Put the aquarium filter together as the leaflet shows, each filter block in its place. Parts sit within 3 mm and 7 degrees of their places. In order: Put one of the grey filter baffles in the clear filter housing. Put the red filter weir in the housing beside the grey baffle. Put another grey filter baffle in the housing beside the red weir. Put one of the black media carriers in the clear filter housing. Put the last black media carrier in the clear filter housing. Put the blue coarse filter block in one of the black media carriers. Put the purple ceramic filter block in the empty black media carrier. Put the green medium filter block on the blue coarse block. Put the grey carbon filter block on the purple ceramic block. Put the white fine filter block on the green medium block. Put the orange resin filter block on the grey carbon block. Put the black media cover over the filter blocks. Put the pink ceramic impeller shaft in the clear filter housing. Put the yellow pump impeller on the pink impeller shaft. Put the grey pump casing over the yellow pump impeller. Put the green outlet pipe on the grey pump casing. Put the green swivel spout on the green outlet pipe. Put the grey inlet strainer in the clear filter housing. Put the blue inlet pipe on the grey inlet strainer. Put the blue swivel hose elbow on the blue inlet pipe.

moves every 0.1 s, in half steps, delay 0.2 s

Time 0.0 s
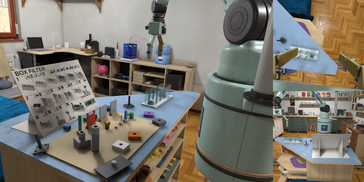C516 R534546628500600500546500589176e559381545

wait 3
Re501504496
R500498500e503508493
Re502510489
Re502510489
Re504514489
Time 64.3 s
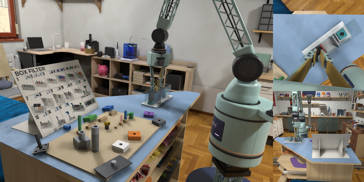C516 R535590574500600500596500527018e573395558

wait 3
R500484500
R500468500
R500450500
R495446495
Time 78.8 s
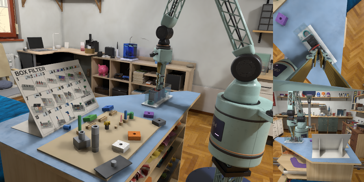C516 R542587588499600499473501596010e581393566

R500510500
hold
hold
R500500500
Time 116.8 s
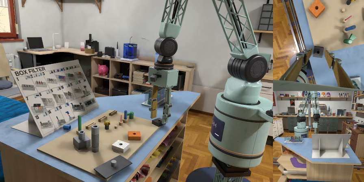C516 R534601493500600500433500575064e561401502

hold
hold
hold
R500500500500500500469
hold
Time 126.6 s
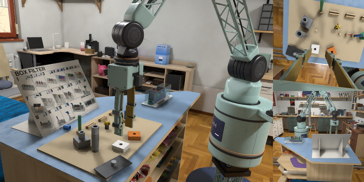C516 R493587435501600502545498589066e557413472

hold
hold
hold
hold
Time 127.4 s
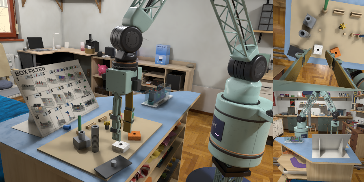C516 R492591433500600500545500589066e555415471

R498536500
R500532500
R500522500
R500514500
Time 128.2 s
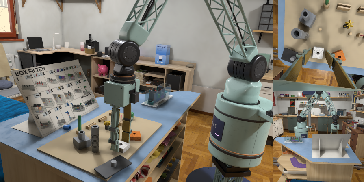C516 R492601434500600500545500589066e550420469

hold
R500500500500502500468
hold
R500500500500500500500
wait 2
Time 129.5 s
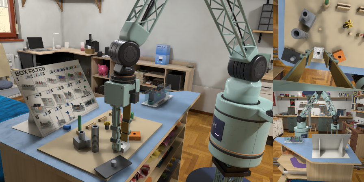C516 R492601434500600500546500589046e550420469

R510454531
R520454561
R529462590
R532470606
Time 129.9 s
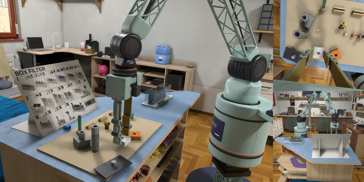C516 R493594439499600500545501589046e555414474

R533480612502502498500
R535482613
R535482613
R535482613
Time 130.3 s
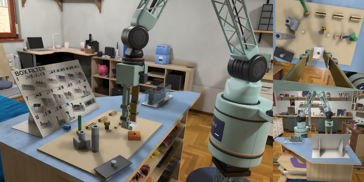C516 R500588462499600498546502589046e560405489

R534484614
R535484613506502497500
R534484614
R534484614
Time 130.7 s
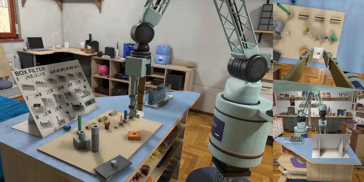C516 R507585485499600498547502588046e565398503

R534484614
R535484613
R535482613506502499500
R535484613
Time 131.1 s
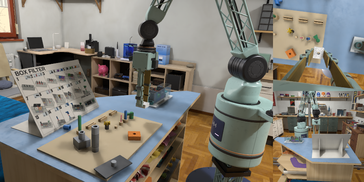C516 R515581508499600498547502588046e571393517

R535484613506502497500
R534484614506502497500
R534484614
R534482616
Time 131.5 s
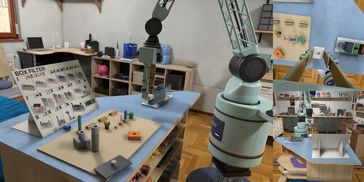C516 R522578531499600497548503588046e578389531

R534484616
R535484613506502497500
R534488608
R531494602
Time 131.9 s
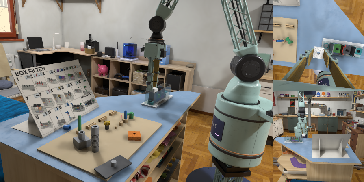C516 R529574554499600497548503587046e586387543

R524504585
R518512566
R511518539
R505520517
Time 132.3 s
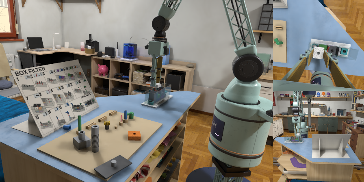C516 R534574572499600497549503587046e588387552

R501514504
hold
hold
hold
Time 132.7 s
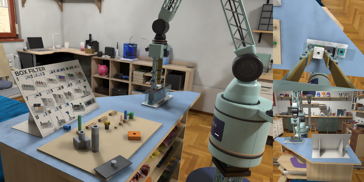C516 R535577574500600500549500587046e586388553

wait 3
R498502502
R498506502
R498510502502502500500
R498510502
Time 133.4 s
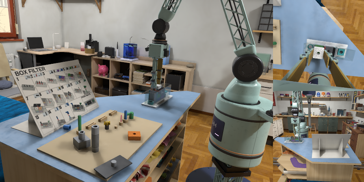C516 R535577574500600500549500587046e585388553

R498510502
R500510502
R500510500
R500510500
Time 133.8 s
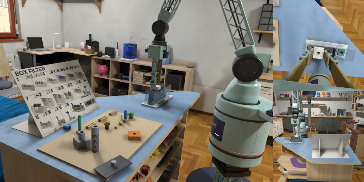C516 R534579575500600501550499587046e583389554

R500508500
R500508500
R500506500
R498506500
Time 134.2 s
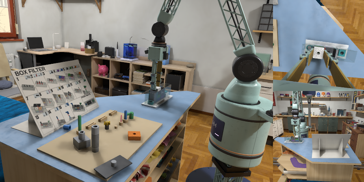C516 R535581575500600500550499587046e581390555

hold
R500502500
hold
hold
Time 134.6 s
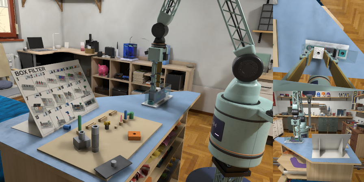C516 R534582575500600501550499587046e580391555

hold
R500500500500500500515
R500500500500500500513
hold
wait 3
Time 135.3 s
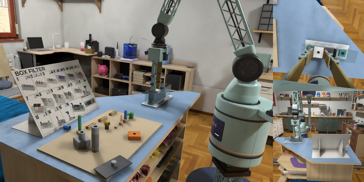C516 R534582575500600501550499587059e580391555

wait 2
R500484498500500500507
R498470490500498500500
R490466459500494500500
R480476428500490500500
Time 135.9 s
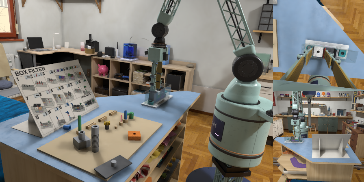C516 R534581574500600501550499587060e583389553

R475490401500486500500
R473498391498484500500
R470508385496484501500
R470510385496484501500
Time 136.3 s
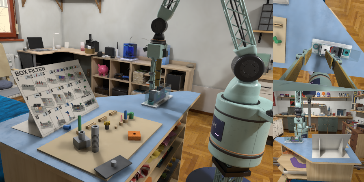C516 R531576559500600502543498590066e584387542

R472510385494484501500
R472508385494482501500
R472510383494482501500
R472512383494482499500
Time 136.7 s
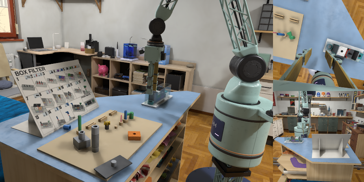C516 R524578533500600503531497595066e579389529

R472512385492484500500
R472510385492484501500
R474510385492482501500
R472510383494482501500
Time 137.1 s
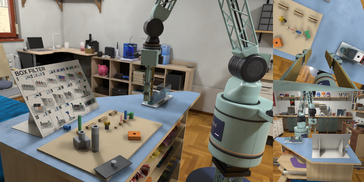C516 R519580513500600503521497598066e574392516

R472510385494482499500
R472510383494484499500
R472512385494484501500
R472512385494484501500
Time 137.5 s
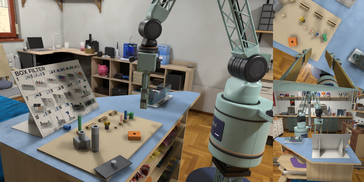C516 R513582489500600503508497600066e570396503

R474514393494484501500
R476516403494486499500
R481522420494490501500
R484526438494492501500
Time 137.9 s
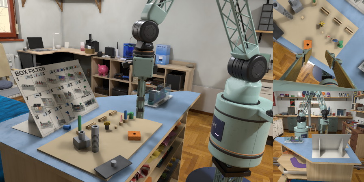C516 R508584467500600503497497600066e566401490

R491524463494494501500
R494520481
hold
hold
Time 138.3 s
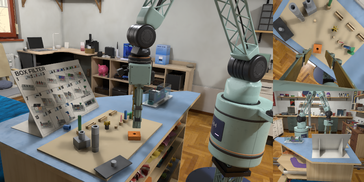C516 R505589456500600502492498600066e562405484

hold
hold
R500502500
hold
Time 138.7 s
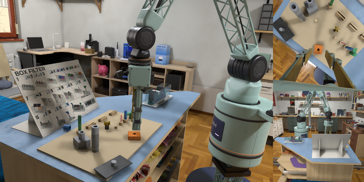C516 R505589456500600500492500600066e562405484

hold
hold
R498510500
R496522501
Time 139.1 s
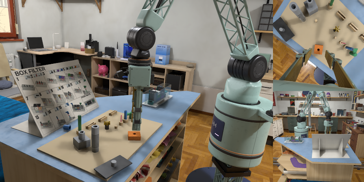C516 R505590456500600500492500600066e562405484

R494536501
R496540501
R498538500
R500530500
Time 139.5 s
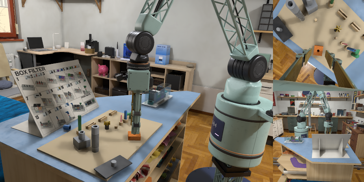C516 R504596456500600500492500600066e557409482

R500522500
R498516500
R500508500
hold
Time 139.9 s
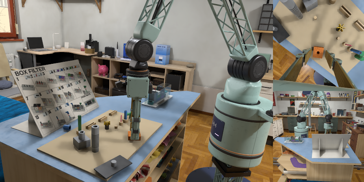C516 R504601456500600500492500600066e553412480

R500500500
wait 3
R500500500500500500468
hold
hold
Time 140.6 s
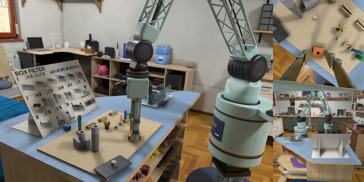C516 R504601456500600500492500600065e553412480

hold
hold
hold
hold
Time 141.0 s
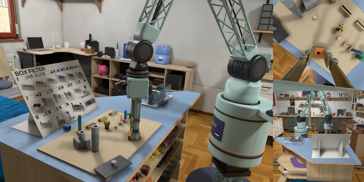C516 R504601456500600500492500600046e553412480

hold
R500484500
R501468504
R509454527500504500500
R516456554500508500500
R523460581500510500500
